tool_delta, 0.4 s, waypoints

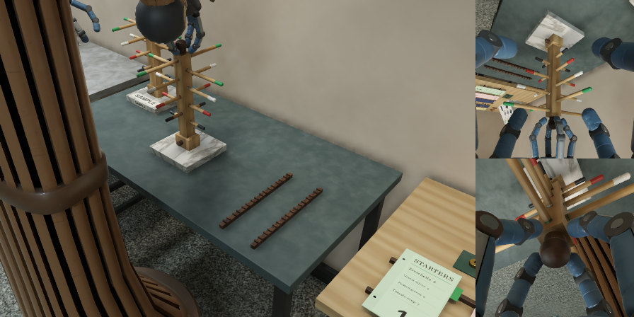R -175 497 1355, 0 100 0, -41 0 -91, 47, tips 0 -33 179, 33 0 178, 0 33 179, -34 0 179. L -513 491 1396, 54 84 -6, -51 39 77, 120, tips 0 70 179, 70 0 179, 0 -70 179, -69 0 179. Camera 1657, 0 56 83, 100 -1 0

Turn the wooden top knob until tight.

R501500500500500501474t500514500i486500500m500486500r515500499 L500500500500500500499i499500500m500500500r500500500
